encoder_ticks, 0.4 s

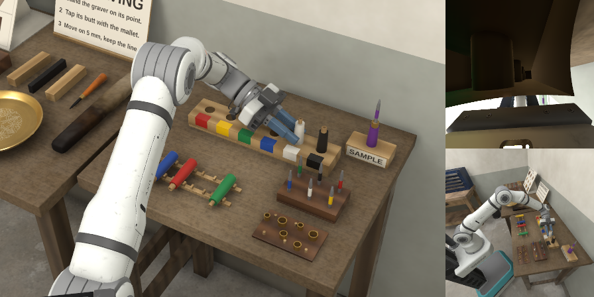R joints 24 56 75 -62 88 -48, 523 -422 51, -62 -69 -38, 75 -66 -2, 20. Torso joints 380. Base. Camera -566 -135 1039, 73 -8 -68, -12 -99 -1
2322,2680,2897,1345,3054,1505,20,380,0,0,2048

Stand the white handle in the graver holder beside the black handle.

2323,2681,2897,1347,3049,1506,34,380,0,0,2048
